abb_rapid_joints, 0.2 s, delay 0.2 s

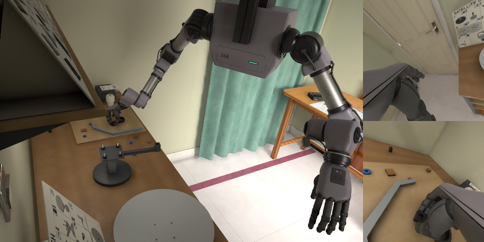R joints -41 42 83 -5 -49 122, 149 -649 24, 7 0 -100, -1 -100 0, 23, tips 15 27 124, 22 65 126, 5 65 125, -12 43 56, -28 40 50. L joints -1 43 124 26 -82 33, 461 420 306, 0 0 -100, -98 -20 0, 96, tips 15 12 123, 26 -105 124, 5 -106 125, -16 -106 122, -40 -102 103. Torso joints 630. Base. Camera 1124 346 857, -75 -42 -50, -53 84 9
T_ROB_R: MoveAbsJ [-41.0,42.3,82.7,-4.6,-48.6,121.9], vmax, fine, tool0;
T_ROB_R: g_MoveTo 22.7;
T_ROB_R: Set_thumb [14.5,27.1,123.9];
T_ROB_R: Set_index [22.0,64.6,125.6];
T_ROB_R: Set_middle [5.0,65.0,124.8];
T_ROB_R: Set_ring [-11.8,42.7,55.7];
T_ROB_R: Set_little [-27.8,40.2,50.4];
T_ROB_L: MoveAbsJ [-1.5,42.7,124.0,26.4,-82.2,32.7], vmax, fine, tool0;
T_ROB_L: g_MoveTo 96.0;
T_ROB_L: Set_thumb [15.0,12.0,123.1];
T_ROB_L: Set_index [25.9,-105.4,124.4];
T_ROB_L: Set_middle [5.0,-106.2,125.3];
T_ROB_L: Set_ring [-16.1,-106.4,121.7];
T_ROB_L: Set_little [-39.7,-102.0,103.2];
Set_torso [630.0];
Set_base [0.0,0.0,0.0];

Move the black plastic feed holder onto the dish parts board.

T_ROB_R: g_MoveTo 47.9;
T_ROB_R: Set_thumb [15.0,17.0,124.1];
T_ROB_R: Set_index [23.2,76.6,125.6];
T_ROB_R: Set_middle [5.0,83.5,124.7];
T_ROB_R: Set_ring [-11.7,41.1,62.4];
T_ROB_R: Set_little [-27.1,37.7,57.7];
